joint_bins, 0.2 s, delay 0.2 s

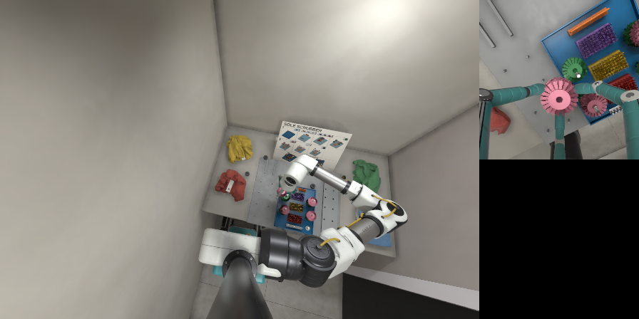R joints 56 59 -78 122 -114 85 36, 340 -190 954, -1 0 -100, -90 -44 1, 46, tips 0 -29 198, 25 16 199, -25 16 199. Torso joints 531. Base. Camera 33 1 2032, 40 7 -92, 16 -99 0

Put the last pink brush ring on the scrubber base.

126 132 128 126 128 124 124 47 128 128 128 128 128 128 128 128 128 128 128 128 128
